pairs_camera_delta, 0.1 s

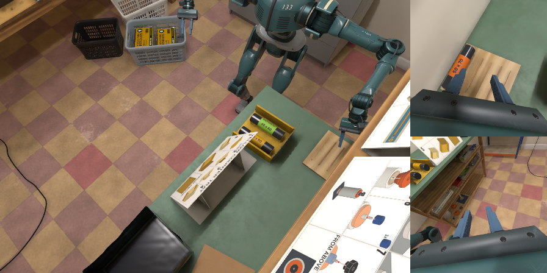R -107 -602 1500, -9 97 22, -99 -11 11, 33. L 635 43 1152, -2 89 45, -86 -25 45, 56. Base. Camera 2038, -4 -43 -90

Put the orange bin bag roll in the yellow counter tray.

R: position x=+0 y=+0 z=+0 | L: position x=+39 y=+43 z=+8 rotation rx=-0.6 ry=+5.2 rz=+8.6 | base forward=+0 left=+0 turn_left=+0.0
